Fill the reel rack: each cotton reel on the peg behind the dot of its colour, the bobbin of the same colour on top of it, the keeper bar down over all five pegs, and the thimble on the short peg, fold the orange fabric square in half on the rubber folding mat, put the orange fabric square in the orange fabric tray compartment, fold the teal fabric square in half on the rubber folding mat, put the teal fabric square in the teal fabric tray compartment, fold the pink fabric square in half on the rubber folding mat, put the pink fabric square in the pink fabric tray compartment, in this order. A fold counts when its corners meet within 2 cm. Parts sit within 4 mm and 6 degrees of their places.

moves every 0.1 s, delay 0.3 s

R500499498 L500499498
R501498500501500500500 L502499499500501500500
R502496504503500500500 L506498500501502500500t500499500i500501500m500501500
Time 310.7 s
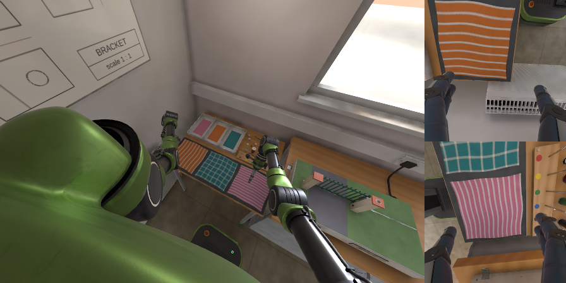C553 R570710346500600500552500586127t500425646i512574647m488574647e567628279 L429711395500600500448500414126t500575645i512426647m488426647e453638326 E531553

R503494508505501499500 L511498502501504499500
R504492511506501499500 L514498502501506499500
R506491513507502499500 L517499503501507498500
R507489516508502499500 L520499504501508498500t500499500i500501500m500501500
R509488517510502498500 L524499504501510498500
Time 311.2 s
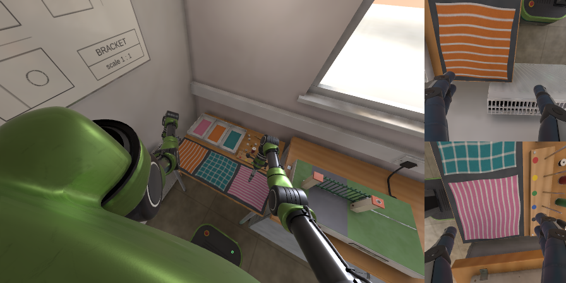C553 R571710348500600503552498585127t500425646i512574647m488574647e567628279 L431711395500600500446500416126t500574646i512427647m488427647e453638325 E531553

R511487520511503498500 L528498505501511498500
R514485520512503498500 L531498504502513497500t500497501i500502501m500502501
R516483521513504498500 L534499504502514497500t500493502i500505501m500505501
R518480522515504497500 L537499503502515497500t500498501i500502501m500502501
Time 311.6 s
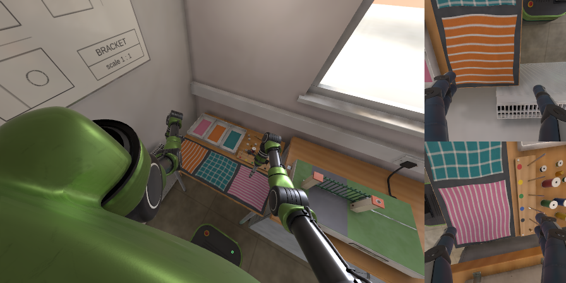C553 R573706355503599514554487583127t500425646i512574647m488574647e568629278 L439711398503600501437503423126t500573646i512428647m488428647e457639325 E531553

R521478523516505497500 L540498503502516497500t500494502i500505502m500505502
R526475523517506496500 L544498502502518496500t500501500i500500499m500500499
R529473521517507496500 L547497501501519496500t500493501i500506501m500506501
R532471519517507496500 L549498499501520496500t500503499i500497499m500497499
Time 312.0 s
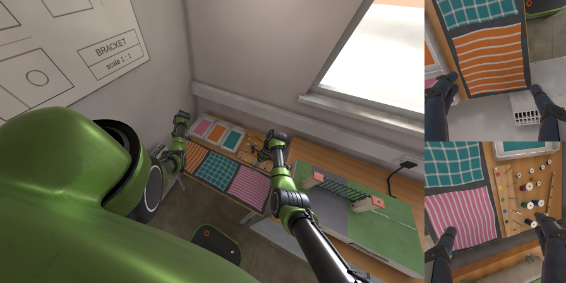C553 R578701363506596527557475578127t500425646i512574647m488574647e569630277 L450711399506600502426506433120t500569647i512431648m488431648e461640324 E531553

R534468517517507496500 L549497498501520497500t500494501i500504501m500504501
R535467515518507496500 L548497496502520497500t500502498i500500499m500500499
R537468511517508495500 L548497495502520497500t500497500i500503500m500503500
R538468508517508495500 L548497492501520497500t500490501i500508501m500508501
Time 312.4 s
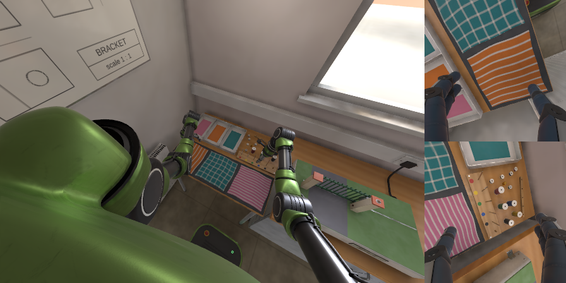C553 R590690373514587547562455565127t500425646i512574647m488574647e572633273 L468710400512599501412511454116t500566648i512433648m488433648e469641322 E531553

R540467505516508495500 L548498491501521497500t500500499i500499500m500499500
R542466501516508495500 L547498489501521497500t500495500i500504500m500504500
R544465498516509495500 L547498487501521497500t500505498i500498498m500498498
R544465494516509495500 L546497485501520497500t500500499i500499499m500499499
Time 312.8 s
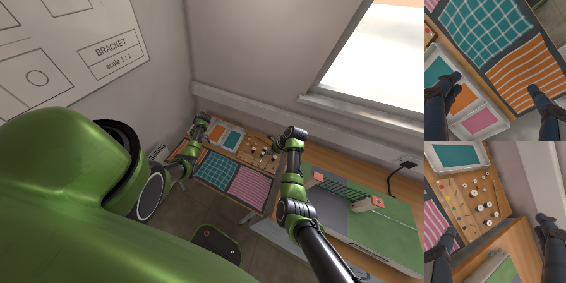C553 R601680377522576561564441550127t500425646i512574647m488574647e574636269 L483709399515599500404514475108t500562648i512437648m488437648e473642319 E531553

R544465490515509494500 L545497484501520497500t500491501i500506501m500506501
R545465487515509494500 L544496483501520498500t500500499i500500499m500500499
R545465484514509494500 L543497482501521498500t500495500i500505500m500505500
R544465481514510494500 L542496481501521498500t500503499i500497499m500497499
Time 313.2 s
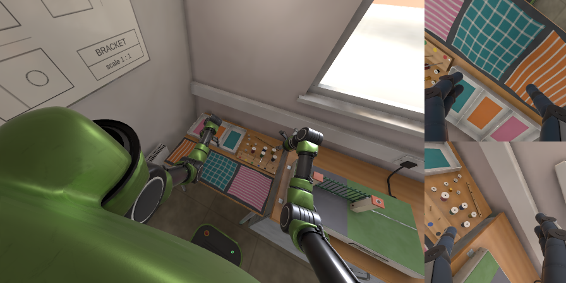C553 R617667378533562571564430531127t500425646i512574647m488574647e577638264 L500709395517598497402517501106t500562647i512438647m488438647e478643316 E531553

R544465478514510494500 L541497479501521498500t500496500i500502500m500502500
R543466474513510494500 L540496478501520498500t500503499i500499499m500499499
R543465471513510493500 L540496476501520499500t500502499i500499499m500499499
R542466468512510493500 L539496475501521499500t500500499i500499500m500499500
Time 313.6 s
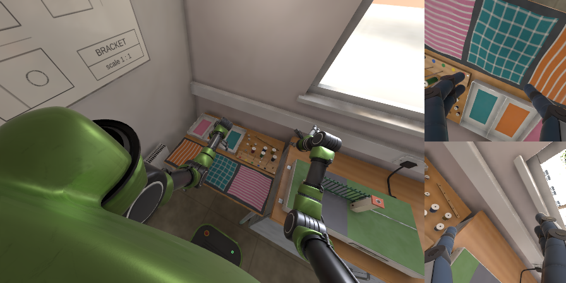C553 R633655373545546576561422510127t500425646i512574647m488574647e580641259 L516708390518598493405519526098t500557647i512442647m488442647e483645311 E531553

R542467465512511493500 L538496474501521499500t500494500i500503500m500503500
R540468462512511493500 L536497473501521499500t500498500i500502500m500502500
R539468460512511493500 L535496473502520499500t500494501i500507501m500507501
R536468458511511492500 L534496472502520499500t500501500i500501500m500501500
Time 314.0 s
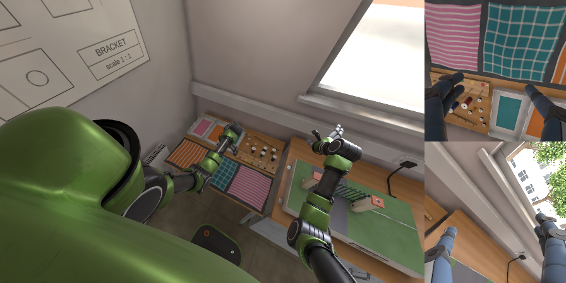C553 R651641362559528576554417488127t500425646i512574647m488574647e583645251 L532707381517598489417520552100t500557646i512441647m488441647e488646305 E531553

R535469456510511492500 L533496471502520499500
R533470453510511492500 L532496470501521500500t500500499i500500499m500500499
R532471451510511493500 L531496469501521500500t500495500i500503500m500503500
R530472449509511493500 L529495468502521500500t500499500i500501500m500501500
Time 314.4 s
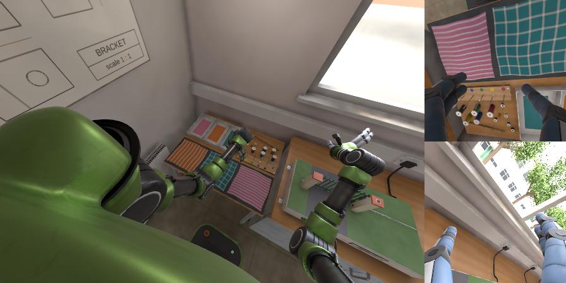C553 R665629348571512570544415470127t500425646i512574647m488574647e584647244 L545706371514598487433519572092t500554646i512445647m488445647e490647300 E531553

R528473446508512493500 L528494467502520499500i500501500m500501500
R525473444508512492500 L526495467502520499500t500501500i500502500m500502500
R523475443508512492500 L526495466502520500500i500500499m500500499
R520476442507512492500 L525495466503521500500t500498500i500501500m500501500
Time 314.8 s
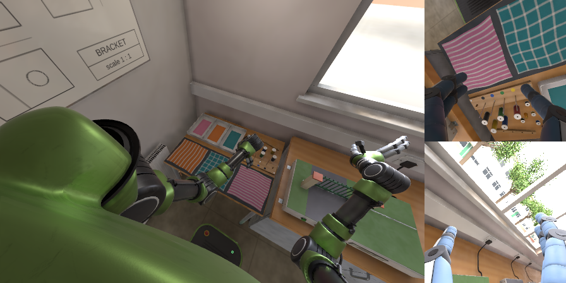C553 R677619331580498560532417455127t500425646i512574647m488574647e584650238 L556705360510598486454517587089t500552646i512446647m488446647e492648295 E531553

R519477441507512492500 L524495466503521500500t500491500i500506500m500506500
R517478440506512493500 L522495465503521500500t500497500i500503500m500503500
R515480439506512493500 L521495464503520500500t500491499i500509500m500509500
R511481438506512493500 L521494464503520500500t500502500i500501500m500501500
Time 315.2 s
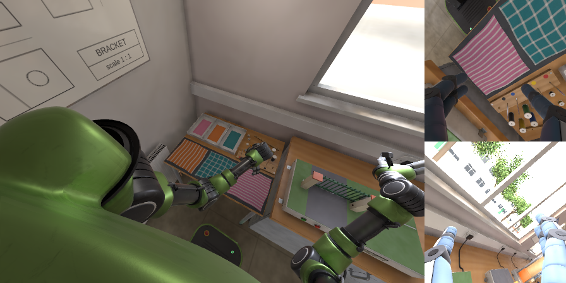C553 R686610310587485548517419444127t500425646i512574647m488574647e582652231 L566703348507599487477514596087t500552646i512447646m488447646e493649290 E531553

R508483438505512493500 L520494464503520500500t500502500i500501500m500501500
R506484439504512494500 L518494465503520500500t500503500
R504487442504512494500 L516495466503519500500i500501500m500501500
R503489445503512495500 L513495468503517500500t500499500
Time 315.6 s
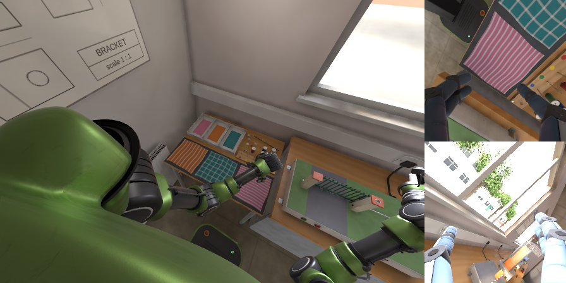C554 R691607291591475534502423437127t500425646i512574647m488574647e579657226 L573705338503599490502510599076t500546646i512453647m488453647e493654287 E531553

R501491449503511496500 L512495470503516500500
R500493454502510496500 L510495472503515500500t500497500i500502500m500502500
R499495458502509497500 L509495474503514499500t500493500i500505500m500505500
R499496462501508498500 L508495477503512499500t500498500i500502500m500502500
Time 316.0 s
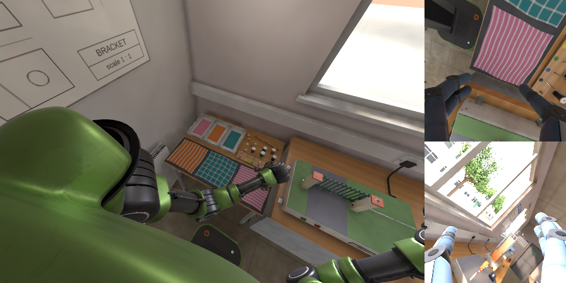C554 R692600265593468518487426435127t500425646i512574647m488574647e573657218 L578701323500600494526506596077t500548645i512453647m488453647e492653280 E531553

R498498466501507498500 L506496479502510500500t500501500
R498500471501506499500 L505497482502509500500
R498501475501506499500 L504497484502508500500
R499500479 L503497487501507499500
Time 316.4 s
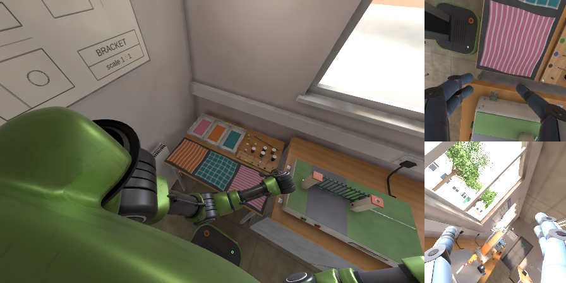C554 R692599251593465509479427435127t500425646i512574647m488574647e570658216 L581700315500600497540503591070t500543646i512456647m488456647e491653278 E531553

R498501482500504500500 L502497489501506499500
R498500488 L501498492
R498500494
hold
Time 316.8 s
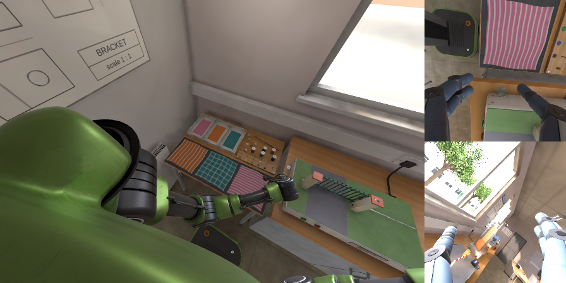C554 R692599242593464502474428436127t500425646i512574647m488574647e568658215 L583699309500600500550500587072t500546645i512456647m488456647e491654276 E531553

L499499500500500500500
hold
hold
hold
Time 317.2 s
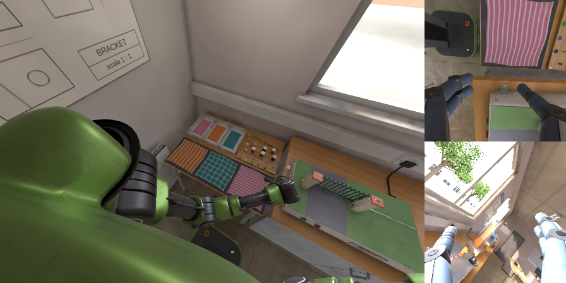C554 R693600239593464500472428437127t500425646i512574647m488574647e567658214 L584699307500600500552500585072t500546645i512456647m488456647e490654276 E531553

R497498499
R496497499 L497499499
hold
R497498499
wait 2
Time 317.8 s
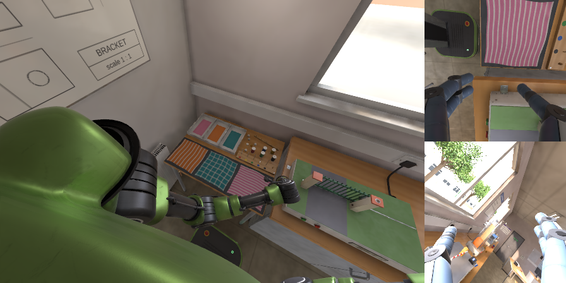C554 R692599239593464500472428437127t500425646i512574647m488574647e567658214 L584699307500600500552500585072t500546645i512456647m488456647e490654276 E531553

B501502500
B505509500
B511520500
B518531500
B524541500
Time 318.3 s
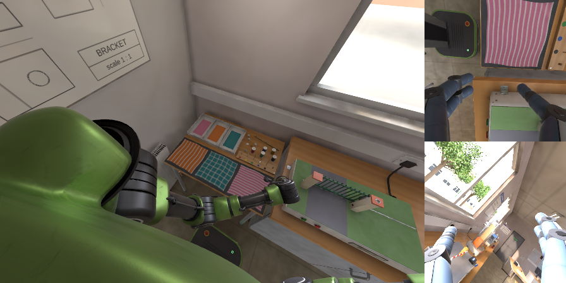C554 R692599239593464500473428436127t500425646i512574647m488574647e567658214 L584699307500600500552500585072t500546645i512456647m488456647e490654276 E531553

B528549500
B530553501
B530554501
B530553500
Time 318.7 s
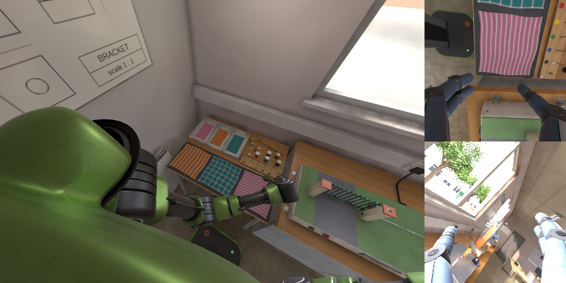C553 R692601247593464502473428436127t500425646i512574647m488574647e569660219 L583701314500600501551500586072t500546645i512456647m488456647e491656279 E531553

B527549500
B523541500
B518532500
B513522500
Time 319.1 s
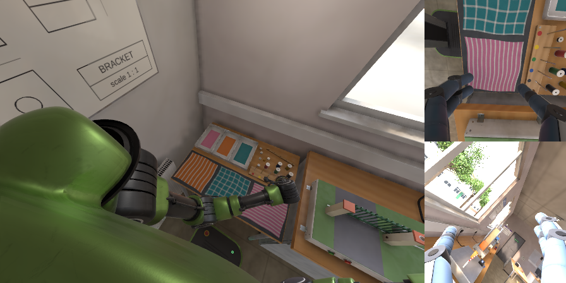C553 R691597246593464502473428436127t500425646i512574647m488574647e568657217 L582697313500600500551500586072t500546645i512456647m488456647e490652277 E531553

B506511500
B505502500
B512499500
L502499498 B522499500
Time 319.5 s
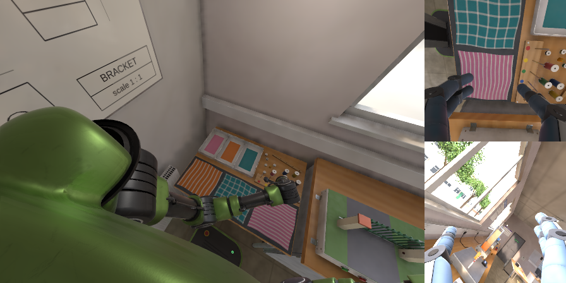C554 R692596241593464501472428437127t500425646i512574647m488574647e568655215 L584696309500600500552500585072t500546645i512456647m488456647e491651276 E531553

B532500500
B540500500
B547501500
B551501501
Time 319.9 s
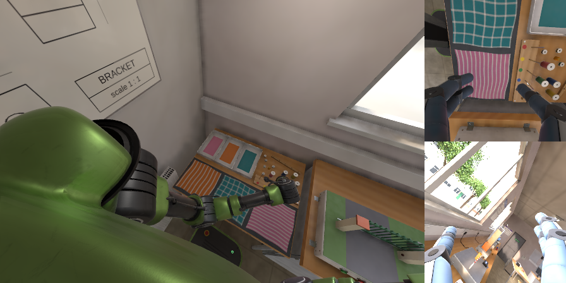C553 R697601246593464501473428436127t500425646i512574647m488574647e573660223 L588700314500600501551499586072t500546645i512456647m488456647e495656283 E531553

B554500501
B554499500
B552500500
B548500500
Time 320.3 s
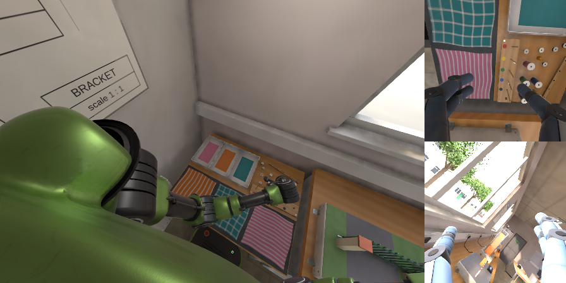C554 R693597248593464502474428436127t500425646i512574647m488574647e569656220 L584696314500600500551500586072t500546645i512456647m488456647e491652280 E531553

B544500500
B537500500
B528500500
B519500500
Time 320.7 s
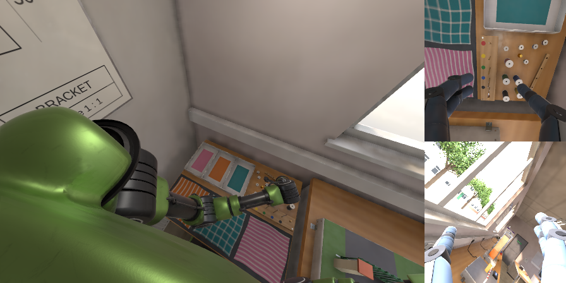C554 R691597242593464501473428436127t500425646i512574647m488574647e565656214 L582696309500600500552500586072t500546645i512456647m488456647e487652275 E531553

B509500500
hold
hold
hold
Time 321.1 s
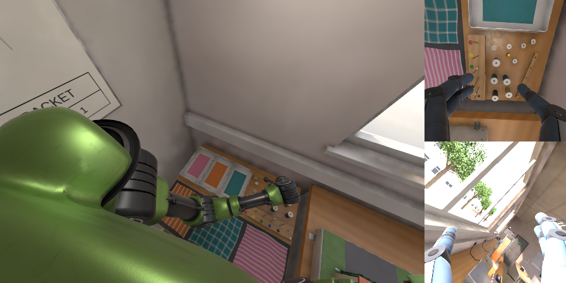C554 R693596241593464501473428437127t500425646i512574647m488574647e567655215 L585695309500600500552500585072t500546645i512456647m488456647e490651276 E531553

hold
hold
hold
hold
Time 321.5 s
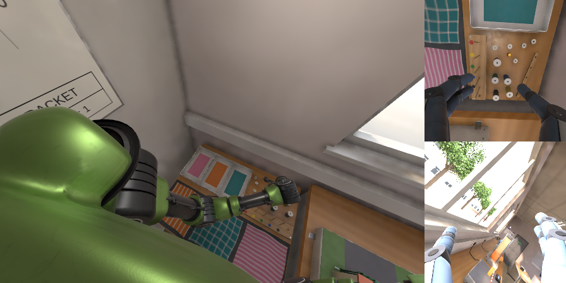C553 R693597242593464500472428436127t500425646i512574647m488574647e568656218 L585696310500600500552500585072t500546645i512456647m488456647e492652280 E531553

hold
hold
hold
hold
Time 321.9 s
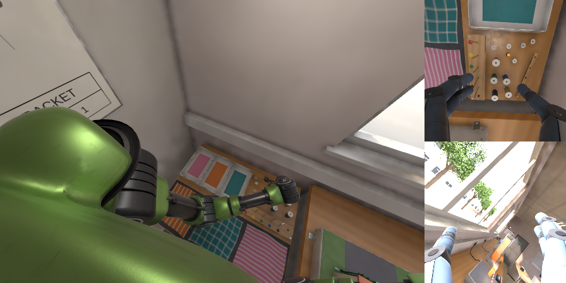C554 R689595242593464502473428436127t500425646i512574647m488574647e564654215 L580694308500600500551500586072t500546645i512456647m488456647e486650276 E531553

hold
hold
R498501500
R498503499e500505500 Le501504500
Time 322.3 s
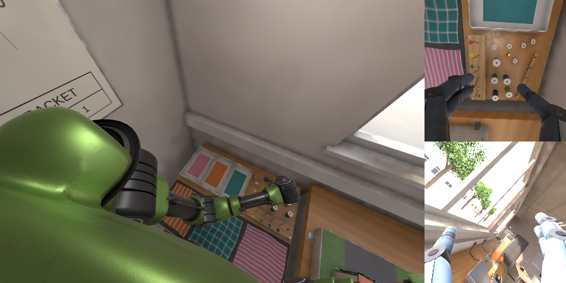C554 R689595242593464502473428436127t500425646i512574647m488574647e564654216 L580694309500600500551500586072t500546645i512456647m488456647e487650277 E531553

R497506499e501508500 L498498499e502507500
R498508499e502511500 Le502510501
R498510499e501512500 Le503511501
R499512500e501513500 Le503512501
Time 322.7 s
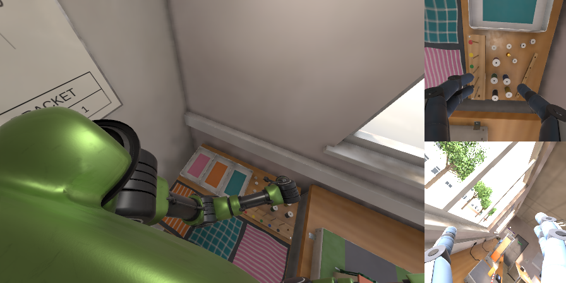C554 R689596242593464502473428436127t500425646i512574647m488574647e564655216 L580694309500600500551500586072t500546645i512456647m488456647e487651276 E531553

R498514500e501515500 Le504514501
R498516500e501517500 Le504516501
R498518499e501520500 Le505518501
R498519499e501521500 Le506519501
